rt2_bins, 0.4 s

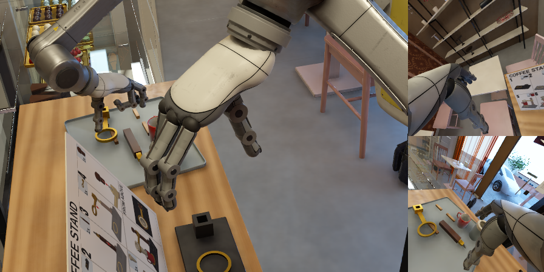R 490 -567 165, -11 -13 -99, -99 -7 12, 104, tips 9 -10 133, 26 112 135, 7 113 135, -11 43 72. L 663 93 506, 0 0 -100, -100 0 0, 104, tips 9 10 133, 25 -112 135, 7 -113 135, -11 -113 131. Base. Camera 921 519 899, -42 -69 -58, -83 56 -7

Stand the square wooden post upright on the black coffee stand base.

0 109 100 133 81 130 85 0 128 128 128 128 128 128 128 128 128 128 128 128 128 128 128 128 128 128 0 128 128 128 128 128 128 128 128 128 128 128 128 128 128 128
